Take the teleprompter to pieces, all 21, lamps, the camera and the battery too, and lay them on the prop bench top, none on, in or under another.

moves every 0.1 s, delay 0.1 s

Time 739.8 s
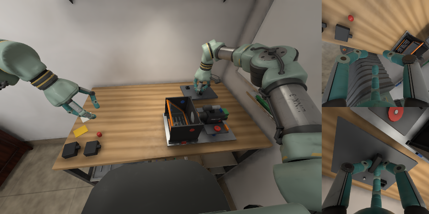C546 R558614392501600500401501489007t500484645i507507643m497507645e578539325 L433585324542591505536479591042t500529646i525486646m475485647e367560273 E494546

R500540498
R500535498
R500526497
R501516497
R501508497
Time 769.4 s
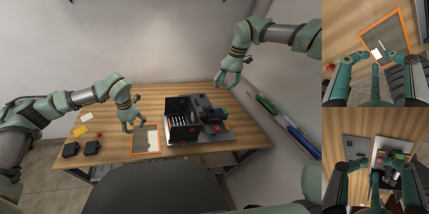C546 R579587373500600500476500403040t500472647i524514647m476514647e604522307 L468616331507600501599493510035t500531647i520489647m480488646e399568304 E494546

L539447508t500497498i494504497m507504497
L541451508500500501500t500499500i499500500m501500500
L544456508t500495500i497502499m502501499e547470519
L548463509t500493499i494503498m505503498
L553470510500500501500t500491497i491505496m508505496
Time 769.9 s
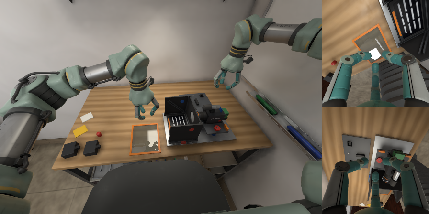C546 R579587373500600500476500403040t500472647i524514647m476514647e604522307 L484597335505600501599495510026t500525646i516491645m483490645e414554313 E494546

L557478510500500502500t500502501i504498502m497498502
L562483509t500502502i508495503m493496503
L564485509501500502500i508495503e570485506
L565486509
L565487510501500502500
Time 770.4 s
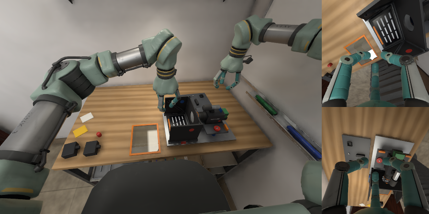C546 R578588373500600500476500403040t500472647i524514647m476514647e604522307 L507590339503600500599497510028t500523646i519489646m481489646e438546318 E494546

L564490509
L559493508
L552498507500500501500
L541504505
L531511503
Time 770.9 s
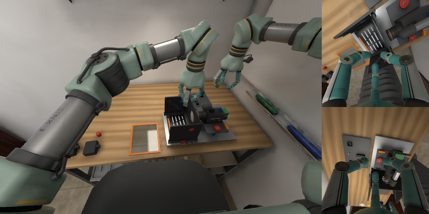C546 R578587373500600500476500403040t500472647i524514647m476514647e603521307 L531586343500600500599500510029t500523646i519489646m481489646e465539315 E494546

L521515501
L513517501
L508514500
L504511500
L502506499
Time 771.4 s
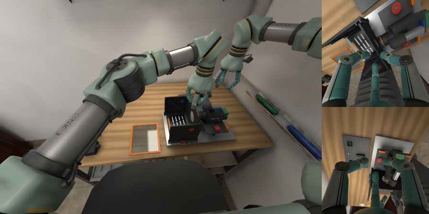C546 R578587373500600500476500403040t500472647i524514647m476514647e603521307 L538592344500600500599500510029t500523646i519489646m481489646e476542313 E494546

hold
hold
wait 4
L497499498
hold
hold
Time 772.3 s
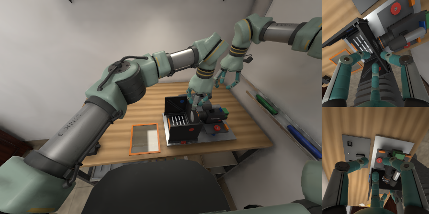C546 R578587373500600500476500403040t500472647i524514647m476514647e603521307 L539594344500600500599500510029t500523646i519489646m481489646e476543312 E494546

hold
hold
L498500499
L498502499
L498506499
L498509498
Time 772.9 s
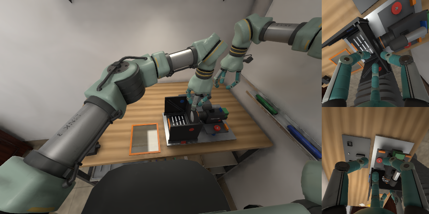C546 R578587373500600500476500403040t500472647i524514647m476514647e603521307 L538594344500600500599500510029t500523646i519489646m481489646e476543313 E494546

L498511498
L499512498
L499512498e502514500
L499511498
L499509498
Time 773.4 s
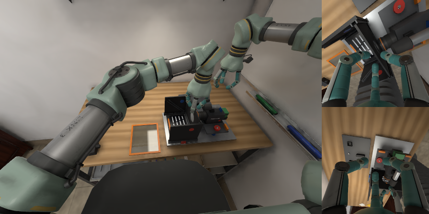C546 R578587373500600500476500403040t500472647i524514647m476514647e603521307 L538599344500600500599500511029t500523646i519489646m481489646e475547313 E494546

L499506499
hold
hold
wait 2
Lt500495500i496502500m503502500
hold
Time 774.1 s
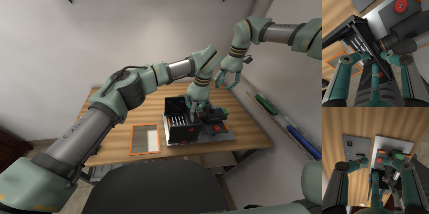C546 R578587373500600500476500403040t500472647i524514647m476514647e604522307 L538602344500600500599500510029t500523646i519489646m481489646e475550313 E494546

Lt500495500i496503500m504502500
Lt500495500i496503500m504502500
Lt500495500i496503500m504502500
Lt500495500i496502500m504502500
Lt500495500i496502500m504502500
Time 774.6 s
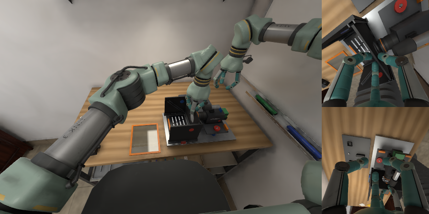C546 R578587373500600500476500403040t500472647i524514647m476514647e604522307 L538602344500600500599500510015t500515647i514492647m486492646e475550313 E494546

Lt500499500i496502500m504502500
Lt500501500i496503500m504503500
Li500501500m504503500
L499499498m504503500
Lm505503500
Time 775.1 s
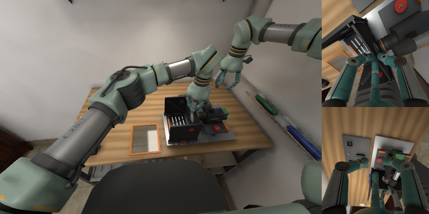C546 R578587373500600500476500403040t500472647i524514647m476514647e604522307 L538602344500600500599500510008t500514647i510495647m491495647e475550313 E494546

Lt500498499i498501499m502501499
Lt500490496i488506494m510506493
Lt500483491i479512486m519512485
Lt500478487i476514481m524515480
Li477514481
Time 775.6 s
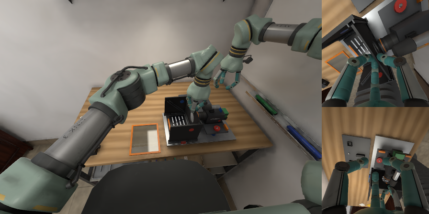C546 R578587373500600500476500403040t500472647i524514647m476514647e604522307 L539602344500600500599500510002t500512647i507496645m495496646e475550313 E494546

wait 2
L498497499
hold
L498495500
L498494499
L498493498
L498493498
